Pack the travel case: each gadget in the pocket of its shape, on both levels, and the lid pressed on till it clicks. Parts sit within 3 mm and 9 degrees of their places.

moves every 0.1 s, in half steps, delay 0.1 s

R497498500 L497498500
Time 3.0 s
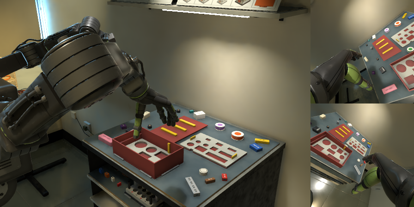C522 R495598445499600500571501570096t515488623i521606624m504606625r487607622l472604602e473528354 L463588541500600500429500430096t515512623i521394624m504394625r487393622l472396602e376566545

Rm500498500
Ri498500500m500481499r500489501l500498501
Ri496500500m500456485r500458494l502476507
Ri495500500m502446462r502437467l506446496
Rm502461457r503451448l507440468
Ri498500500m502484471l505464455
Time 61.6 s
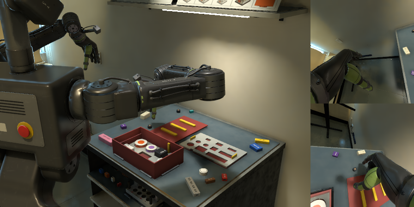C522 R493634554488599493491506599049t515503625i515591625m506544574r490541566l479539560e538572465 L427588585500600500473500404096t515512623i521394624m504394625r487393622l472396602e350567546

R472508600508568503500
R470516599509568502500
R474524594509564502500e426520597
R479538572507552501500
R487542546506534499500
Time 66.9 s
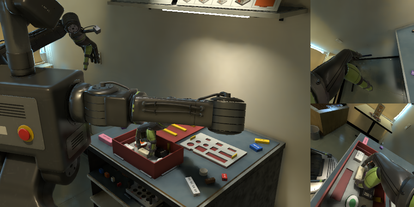C522 R486647497486598488431499573031t515514624i515576626m506545563r490542556l478542551e542578422 L427588585500600500473500404096t515512623i521394624m504394625r487393622l472396602e350567546

hold
hold
Rt501507500i501493499
Rt501500500i500499500
Rt500498500i500502500
Rt500496500i500504500
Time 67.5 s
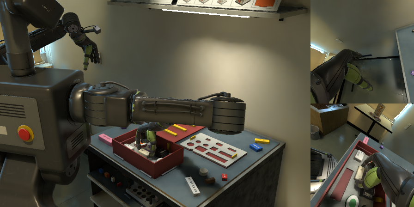C522 R487648497486598488431499573033t515513624i515577626m506545563r490542556l478542551e542578422 L427588585500600500473500404096t515512623i521394624m504394625r487393622l472396602e350567546

R500494497t500490500i500512500m500499503r500499502l500499501
R498488499t500490500i500513500m500499507r501497503l501497503
R497478498t500495500i500509500m500498507r500499506l500499504
R497470498i500503500m500500506r500499504l501499503
R497478498m500500504r500500503l500501504
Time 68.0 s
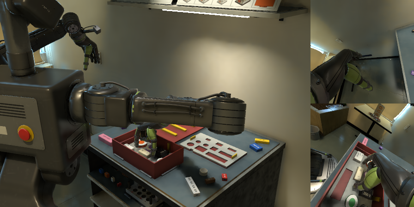C522 R487645496487598488431499573049t515503624i515591626m506543570r490540561l478540554e542577421 L427588585500600500473500404096t515512623i521394624m504394625r487393622l472396602e350567546

Rm500500503r500500502l501499504
Rm500500502r500500502l501499504
Rr500500502
R497494500t500493500i500507500r500500502l500500501
R487476507499500502500t500485499i500515498r500500502
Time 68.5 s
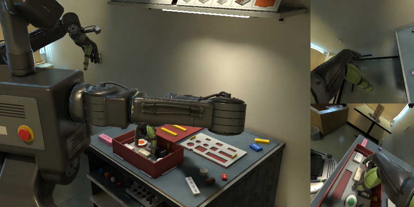C522 R487643496487598488431499573050t515503624i515591626m506543574r490540565l479539559e542577420 L427588585500600500473500404096t515512623i521394624m504394625r487393622l472396602e350567546

R472454519498500503500
R447446542496498505500e511490570
R422446561493498505500e510480610 Le500500500
R409454573492498507500t500499500e502478634
R406464574491498508500e490480632
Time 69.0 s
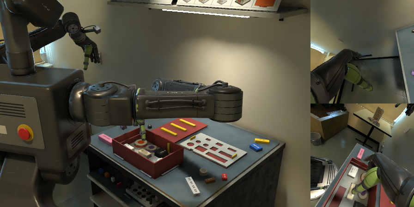C522 R474632507483597484430500572071t515488623i515606624m506543574r490540566l479539560e543575434 L427588585500600500473500404096t515512623i521394624m504394625r487393622l472396602e350567546

R401476574493498509500
R406494571494498508500
R418530562494500508500
R436568549495500506500
R463582527
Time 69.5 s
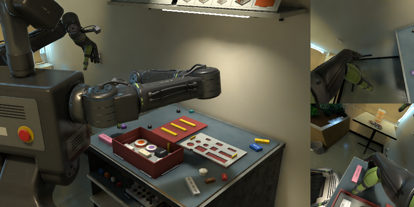C522 R450633525477594476429501571072t515488623i515606624m506543574r490540566l479539560e536573469 L427588585500600500473500404096t515512623i521394624m504394625r487393622l472396602e350568546

R485572509e485530526
R498542499
hold
hold
hold
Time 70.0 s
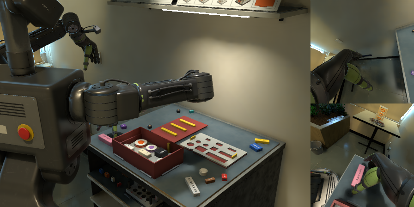C522 R447645528475594475429500571072t515488623i515606624m506543574r490540566l479539560e532579477 L427588585500600500473500404096t515512623i521394624m504394625r487393622l472396602e350567546

R500498500
hold
R500502497t500504501i500497501e499494502
R500510497t500509502i500493502m500500498r500501498l500500499
R500518497t500504501i500497501m499500500r500501500l501500500
R500526497t500499500i500501500m500500501r500500501
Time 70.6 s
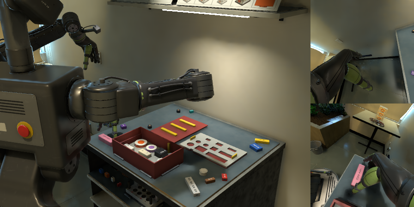C522 R447646528476594476429500571066t515492624i515602625m506543574r490540566l479539559e532578477 L427587585500600500473500404096t515512623i521394624m504394625r487393622l472396602e350566546

R500516500l500500501
hold
R500500497
hold
hold
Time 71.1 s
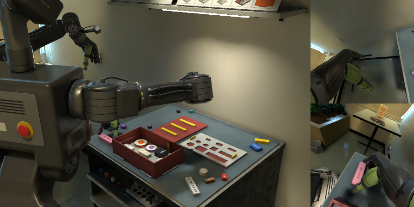C522 R447650528475594476429500571067t515491624i515602625m506543574r490540566l478539560e532580477 L427588585500600500473500404096t515512623i521394624m504394625r487393622l472396602e350566546

R497498498t500506501i500495501
hold
R497496498t500505500i500497500
Rt500501500i500503499
Rt500507502i500499501m500500498r500500498l500500498
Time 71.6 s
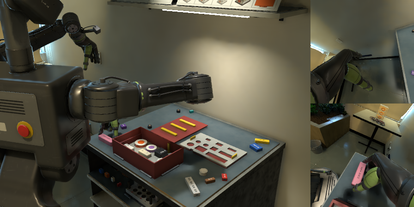C522 R447650528475594476429500571061t515494624i515596626m506543574r490540566l478539560e532580477 L427588585500600500473500404096t515512623i521394624m504394625r487393622l472396602e350566546

Rt500513502i500493501m500500497r500500497l501500497
R498498499t500514502i500491501m500500497r500500497
R498494499i500489502m500500497r500500497l501501497
R501468496i500487502m500500497r500500497
R505436491m500500497r500500497l501500498
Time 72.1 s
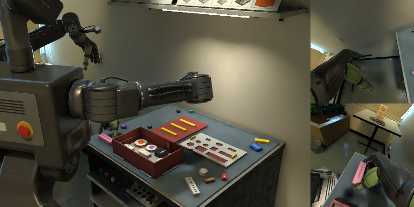C522 R447649527475594476429500571057t515498625i515597626m506544570r490540562l479540556e532580477 L427588585500600500473500404096t515512623i521394624m504394625r487393622l472396602e350566546

R521410473m500500497r500500497l500500498
R538402451e535456430 Le500500500
R561420429t501512501i501489502m500500497r500501497l500500498e542468398
R575450411e542490373
R584476403499500502500m500500497l500501498e531504354 Le500500500
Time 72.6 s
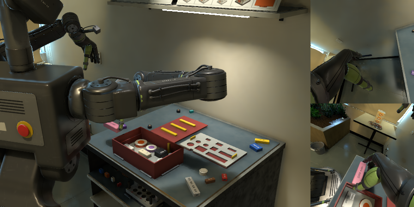C522 R457628516476594477430499571058t515497625i515596626m506544566r490541558l479540553e539571462 L427588585500600500473500404096t515512623i521394624m504394625r487393622l472396602e349566546

R588492399499502502500
R588504399m500501498r499501499
R585514402
R575544411498500499500r500501499l500501499
R561570426e474508411
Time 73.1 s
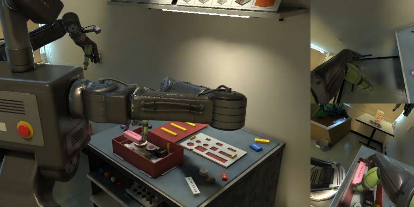C522 R481629490475594478431498572058t515498625i515597626m506545563r490542557l478541551e542574421 L427588585500600500473500404096t515512623i521394624m504394625r487393622l472396602e349566546

R539578454e484506459
R519568479e497504495
R505540494
R500514497
hold
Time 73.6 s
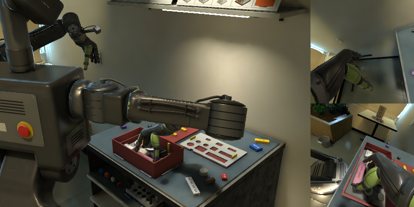C522 R488645482475594477431499572058t515498625i515597626m506545563r490542556l478542551e539575410 L427588585500600500473499404096t515512623i521394624m504394625r487393622l472396602e350566546

hold
R500498500499502502500
R502500501499504502500
R502504501
R498506499
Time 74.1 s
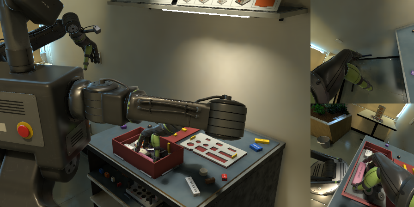C522 R488645482474594477432499573058t515498625i515597626m506545563r490542556l478542551e539575410 L427588585500600500473500404096t515512623i521394624m504394625r487393622l472396602e349566546

R496510499
R497514498
R498508499500500500500
hold
R498498499
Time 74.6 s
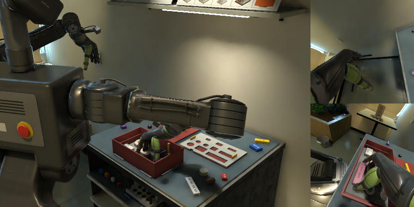C522 R488648482474594476432499573058t515498625i515597626m506545563r490542556l478542551e539575411 L427588585500600500473500404096t515512623i521394624m504394625r487393622l472396602e349566546

hold
Rt501509501i500491501r500501500
Rt500503501i500497501
Rt500499500i500501500r500499500
Rt500497500i500503499r500499500
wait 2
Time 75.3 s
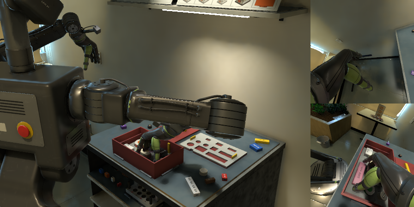C522 R488648482474594476432499573062t515495625i515598626m506545563r490542556l478542551e539575412 L427588585500600500473500404096t515512623i521394624m504394625r487393622l472396602e349566546

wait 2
R498496499
R498494499i500503499
R498488499i500504499
R498466499
R498446499t500499500i500503499m500500501r500500501l500500501
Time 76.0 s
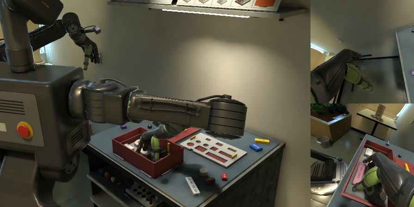C522 R488647482474594476432499573062t515494625i515598626m506545563r490542556l478542551e539575411 L427588585500600500473500404096t515512623i521394624m504394625r487393622l472396602e350566546

R497438498t500498500m500499506r500500503l500499503
R496440499t500498500i500501500m500498507r500499503l501497504
R496460499m500499507r500499506l500499504
Rt500498500i500501500m500500505l500499502
Rm500501504r499500504l500500502
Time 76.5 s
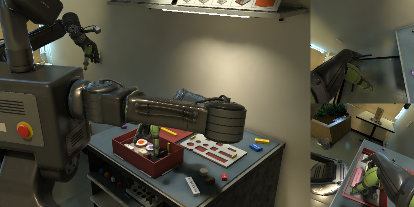C522 R488634482474594477432499573065t515492624i515602625m506543570r491541560l478539555e537574406 L427588585500600500473500404096t515512623i521394624m504394625r487393622l472396602e349566546

hold
Rr500500502l501500502
Rt500497499i500505498m499501505r500500502l501500502
Rt499488495i502514493m498512524r500499512l501497506
Rt498480489i504525485m497546540r497521541l499506530
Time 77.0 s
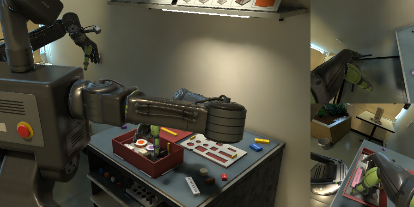C522 R488634482474594476432499573071t515489623i515605624m506544578r490540566l479539558e537574407 L427588585500600500473500404096t515512623i521394624m504394625r487393622l472396602e350566546

Rt501478485i505521486m498576529r494564546l494540546
Rt499485489i504512490m500572506r496582525l490581523
Rt501494494i502505495r500560500l491574496
Rt500497497r503531489l496539482
Rt501499498i500501499r502513493l501511489
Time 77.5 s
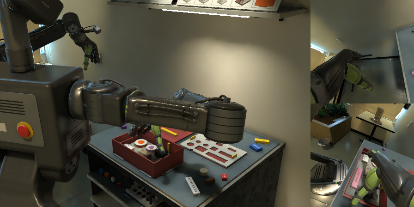C522 R488634482474594476432499573096t515465608i521629607m504629609r486621610l469617593e537574407 L427588585500600500473500404096t515512623i521394624m504394625r487393622l472396602e350566546

Rt501500500i504498502m500498502r499498502l496501499
Rt502500502i504505497m500498503r498498502l496501499
Rt502501502i504505496r498498502l496501499
Rt502501502i502505496m500498502r499498502l496501499
Rt502501502i501504497m500498502r500498502l497501499
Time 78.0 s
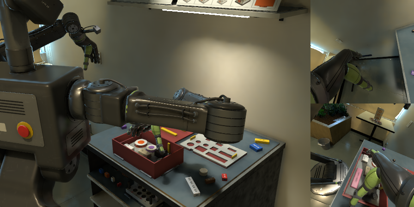C522 R488634482474594476432499573096t517464609i525634604m504628611r485626609l466619591e537574407 L427588585500600500473500404096t515512623i521394624m504394625r487393622l472396602e350566546

Rt502501502i500502498m500498502r500498502l498501499
Rt502501502i500502498m500498502r500498502l499501498
Rt502501502i500502499m500498503r500498502
Rt502502502i500501500r500498502
Rt505501500i500501499m500498502r500498502l500502498
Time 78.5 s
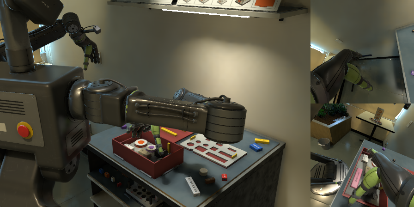C522 R488634482474594476432499573096t521468614i526638601m504625615r485622612l463618591e537574407 L427588585500600500473500404096t515512623i521394624m504394625r487393622l472396602e350566546

Rt506499499i500502498m500498502r500498502l500502498
Rt503500500m500498502r500498502
Rt502500500m500498502l499501498
R500498500500502500500t502500500m500498502r500500501
R510498503500514500500i500501500m500498502r500501500
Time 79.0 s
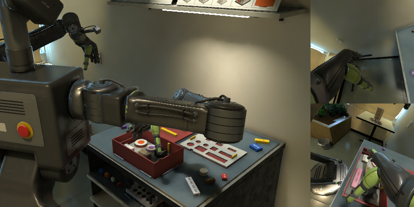C522 R488634482474594476432499573096t526468613i526640600m504622618r485619615l463620590e537574407 L427588585500600500473500404096t515512623i521394624m504394625r487393622l472396602e350566546

R523500506503530500500t502500500r500502500l499501498
R538500510504548498500t502500500i500501499m500500501l500502498e474502446
R546502513504562495500i501502498r500502499l500502498e469502442
R550502514504568495500t502500499m500501500r500503499e468498447
R552502515504568495500t503499499m500502500l499501498e473492456
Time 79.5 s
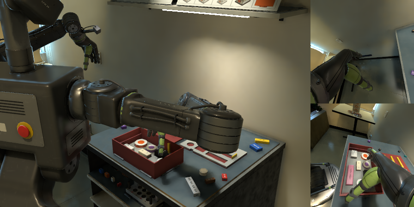C522 R497635486468594490466498594096t529468613i527643598m504621620r485622614l463620589e533575397 L427588585500600500473500404096t515512623i521394624m504394625r487393622l472396602e350566546

R552502515504568495500t502500500e478492467
R550502517502568494500t502500500m500502500r500502499e484492475
R550502517501568493500t502500500m500502500r500502499l500501498e491500485
R549502516501568493500t504500500m500502500r500502499l500502498e497516495 Le502502501
R548502517501570493500t504500499m500502499r500502499l500502498e502530504
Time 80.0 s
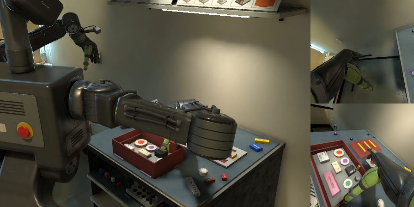C522 R512636491474596511528497596096t533468613i527643597m504625620r485626613l464618591e527573389 L427588585500600500473500404096t515512623i521394624m504394625r487393622l472396602e350566546

R548500520501570493500t505498498m500502500
R549502521499568494500l499501498
R549502521499570494500m500502500
R549502521498570493500t505498497m500503499
R548500520496570492500t506498497l499501498
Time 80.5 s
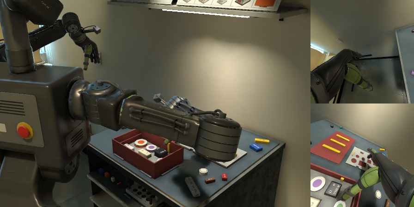C522 R526637497489597523580494560096t540470613i527643597m504628619r485628612l463619590e532578396 L427588585500600500473500404096t515512623i521394624m504394625r487393622l472396602e350567546

R548500520495568493500m500503499l500502498
R548500520494568495500l500502498
R547502522494570495500t502500499m500502499
R547508522494570495500t503500499m500502499l499501498e520476617
R547518522492568497500t502500500e509478614
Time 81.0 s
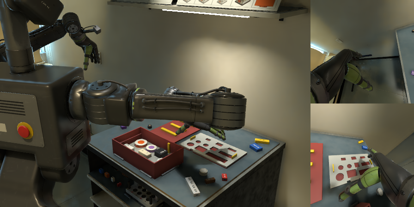C522 R540638503508598521600492501096t546468610i527643597m504632618r485628612l463620589e542574422 L427588585500600500473500404096t515512623i521394624m504394625r487393622l472396602e350567546

R545530520494564498500t502499500e501484605
R534544514496550499500t503499499m500501500l500501498
R521550509496532499500t506496496l500502498
R508534503498514499500t506496496m500501500l500502498
R500510500t506496495
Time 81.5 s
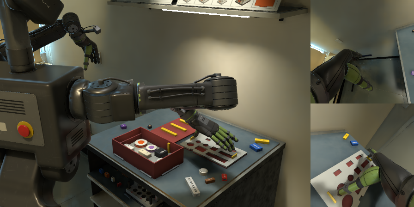C522 R550649507516598511590490458096t554475613i527643597m504634617r485628612l464619590e543572446 L427588585500600500473500404096t515512623i521394624m504394625r487393622l472396602e350566546

Rt507496495l499501498
R497496498
Rt503497497
R498500499t500496498l499501498
R498504496l499501498
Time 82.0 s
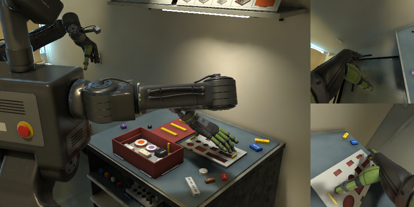C522 R550650507516598511590490458096t562476609i527643597m504634617r485628612l463619591e543573447 L427588585500600500473500404096t515512623i521394624m504394625r487393622l472396602e349566546

R498510496
R498514496l500502498
R498516499t500495497l500502498
R498516499
Rt500495497l499501498
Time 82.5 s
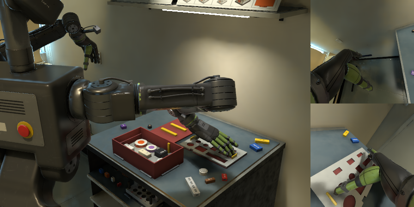C522 R551654506516598511590490458096t562474608i527643597m504634617r485628612l463620590e543574448 L427588585500600500473500404096t515512623i521394624m504394625r487393622l472396602e350566546

Rt499496497
Rt499495497
Rm499500500l500502498
Rt501499499m500506496r499505496l500502498
Rr498505496
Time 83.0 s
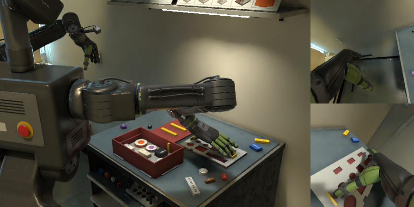C522 R551655506516598511590490458096t561469605i527643597m504635617r485628612l463619590e543575449 L427588585500600500473500404096t515512623i521394624m504394625r487393622l472396602e350566546

Rt501498498m501506496r498505496l499501498
R498498499r497505496
Rm501505496r496505496
R498498499498500499500m500505496r495505496l500502498
Rm499505496l500502498
hold
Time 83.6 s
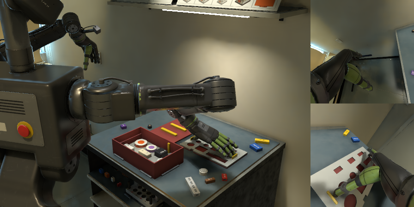C522 R550655507516598512590491458096t561471607i527643597m505638614r484631610l463619590e543575449 L427588585500600500473500404096t515512623i521394624m504394625r487393622l472396602e350566546

hold
hold
R498492499
R497484498
R496460499500496500500
R491438498500490500500
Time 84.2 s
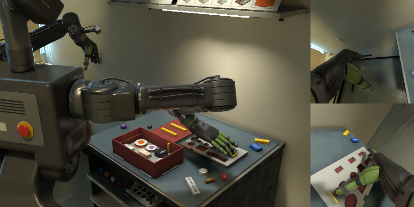C522 R550653506516598511590490458096t561473608i527643597m504640613r482631609l463621589e543574448 L427588585499600500473500404096t515512623i521394624m504394625r487393622l472396602e350566546

R482424496500476500500
R472426493500462500500
R469444494500454500500
R468464492500450500500
R468480495500450500500
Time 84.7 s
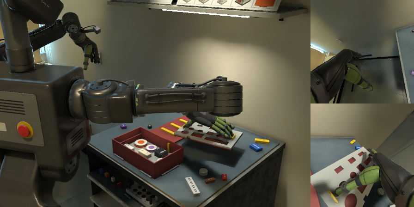C522 R545637506511598515599490488096t561473608i527643597m504640613r482631609l463621589e543572435 L427588585500600500473500404096t515512623i521394624m504394625r487393622l472396602e349566546

R468486495500450500500
R467490494500450500500
R468494492500450500500
R468496492502450501500
R467496494502450501500e480518435
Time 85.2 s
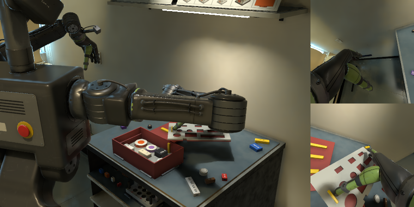C522 R536634504503598518593490535096t561473608i527643597m505640613r482631609l463621589e541574419 L427588585500600500473500404096t515512623i521394624m504394625r487393622l472396602e350566546

R468496495502450501500e479522440
R468496495500448500500
R467496494500448500500
R467496494502450501500
R468496495502450501500
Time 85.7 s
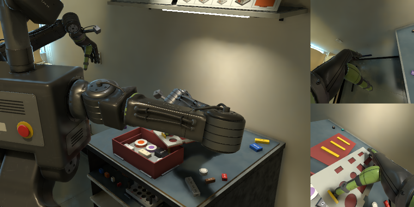C522 R527634503494598518567491574096t561473608i527643597m505640613r482631609l463621589e536579404 L427588585500600500473500404096t515512623i521394624m504394625r487393622l472396602e350566546

R468496495500450500500
R467496494500450500500
R465496496500448500500
R467496497500450500500e498498496
R467496497502450501500
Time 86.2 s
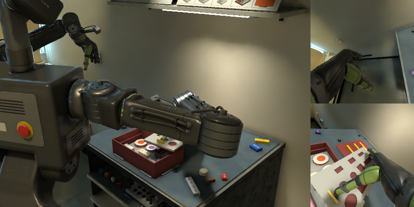C522 R518634502487598513526491596096t561473608i527643597m505640613r482631609l463621589e533578398 L427588585500600500473500404096t515512623i521394624m504394625r487393622l472396602e350566546

R467494497502448501500
R465494496502448501500
R465494496500448500500
R465496496500448500500
R464496497500448500500
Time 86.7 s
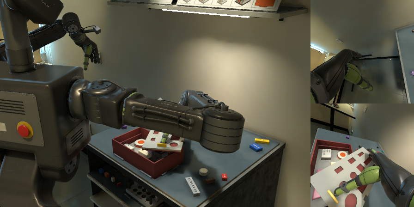C522 R510633501482598505479491597096t561473608i527643597m505640613r482631609l463621589e535576401 L427588585500600500473500404096t515512623i521394624m504394625r487393622l472396602e350566546

R464494497502450501500
R465494496502450501500
R464496494500448500500
R464498497500448500500
R464498497500450500500
